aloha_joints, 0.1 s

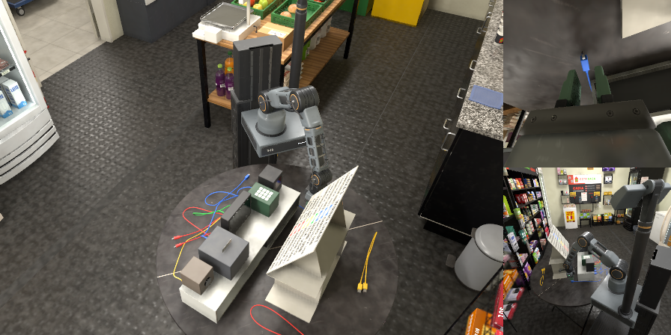R joints -6 49 102 -12 32 163, 510 31 61, -2 -11 -99, 56 -83 8, 26. Torso joints 520. Base. Camera 1545 -642 1535, -66 24 -72, 33 94 1
[-0.112, 0.851, 1.775, -0.204, 0.552, 2.841, 0.28, 0.520, 0.000, 0.000, 0.000]

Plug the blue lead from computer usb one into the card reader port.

[-0.114, 0.876, 1.764, -0.207, 0.540, 2.856, 0.31, 0.520, 0.000, 0.000, -0.001]
